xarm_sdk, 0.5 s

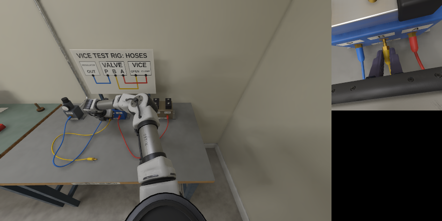R 839 405 59, 49 1 -87, 3 -100 0, 14. Base. Head 0 40. Camera 255 0 623, 76 0 -64, 0 -100 0
arm.set_servo_cartesian([838.5, 404.5, 58.8, -179.9, -29.3, 1.5])
arm.set_gripper_position(106)
base.move(0.0, 0.0, 0.0)
head.move(-0.1, 40.1)

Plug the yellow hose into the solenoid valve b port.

arm.set_servo_cartesian([854.8, 404.6, 59.3, -180.0, -29.5, 1.5])
arm.set_gripper_position(3)
base.move(0.0, -0.1, 0.0)
